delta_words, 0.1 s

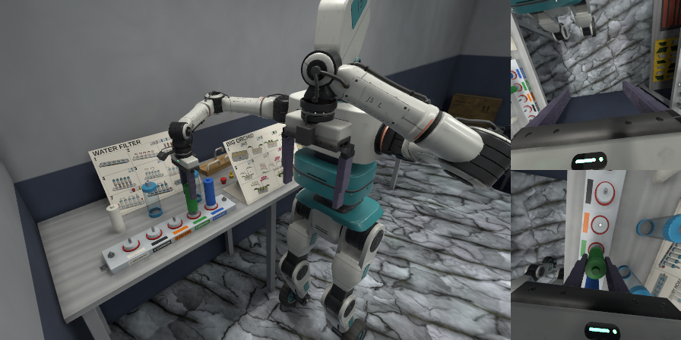R -271 577 878, 0 100 0, -67 0 74, 41. L 117 330 510, 0 100 0, 67 0 -74, 128. Base. Camera 1516, -1 48 88, 100 2 0

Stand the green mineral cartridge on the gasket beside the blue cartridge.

R down 6 close 10 L right 0
